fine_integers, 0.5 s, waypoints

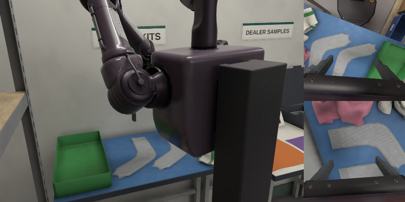R 552 -215 131, -5 1 -100, -95 31 5, 110. L 376 5 261, 0 0 -100, 0 100 0, 110. Base. Camera -450 498 628, 81 -51 -30, -54 -84 -3
55163,-21455,13130,18256,-25187,-571,11000,37621,481,26138,6,-31398,14,11000,0,0,0

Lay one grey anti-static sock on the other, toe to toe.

55206,-21650,13092,18407,-25189,-609,11000,37596,248,26140,2,-31392,-59,11000,3496,-9710,310
